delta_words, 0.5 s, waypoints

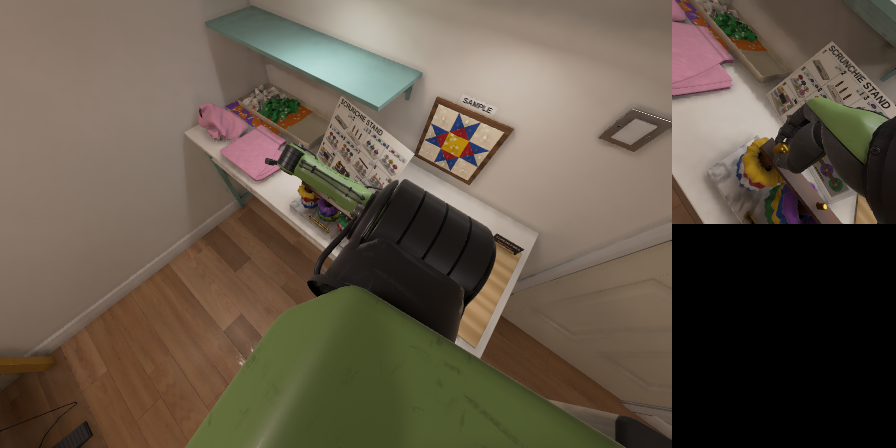R -104 643 563, -2 100 -1, 32 2 95, 14, tips 15 31 124, 24 60 125, 6 61 126, -10 43 57. Base. Head -58 60. Camera 1563, 0 87 50, 100 0 0

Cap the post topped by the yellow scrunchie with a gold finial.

R down 12 tipaway 0 close 14t500503499i500499500m500498499r500498505
